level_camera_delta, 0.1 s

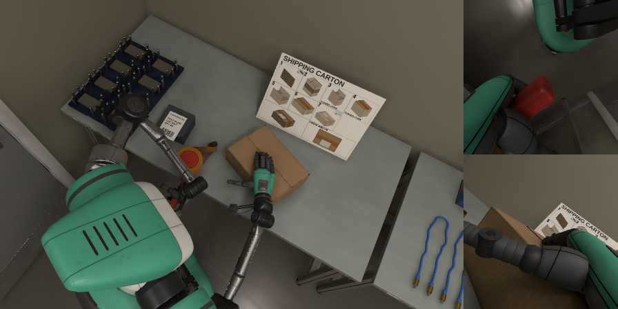R 193 1231 505, 4 74 67, 4 -67 74, 81, tips 119 14 59, 22 110 123, 4 111 124, -13 111 120, -29 102 103. L -148 1304 434, -79 47 40, -42 -88 21, 84, tips 15 13 123, 24 -86 129, 3 -86 126, -17 -87 124, -31 -86 110. Base. Camera 2122, 7 91 42, 100 -8 0

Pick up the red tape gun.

R500505500498500501483t500500500i493492502m499492503r499497502l501502499 L500500500500500500489t500500500i500514500m502513498r502513499l499512502 B500500500
